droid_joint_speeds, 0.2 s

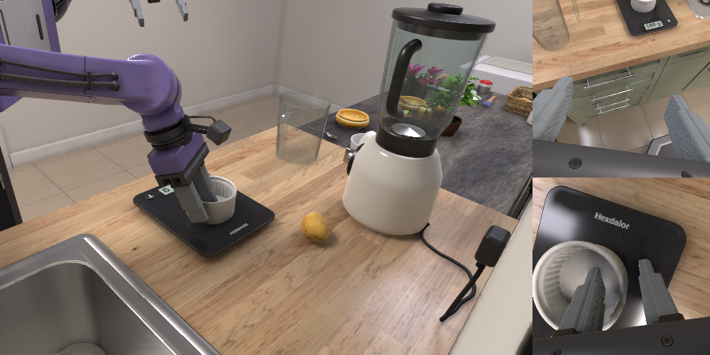R joints 128 72 45 99 69 72 22, 561 -425 55, 36 -3 -93, -27 -96 -7, 36. L joints 142 58 65 128 108 48 -19, 428 46 269, 36 -67 -65, -92 -36 -13, 94. Torso joints 748. Camera 602 -951 429, 10 85 -51, 99 -6 9

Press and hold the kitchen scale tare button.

[0.26, 0.05, 0.03, 0.10, -0.05, 0.33, -0.11, 0.61, 0.00, 0.00, 0.00, 0.00, 0.00, 0.00, 0.00, 0.00, 0.000]
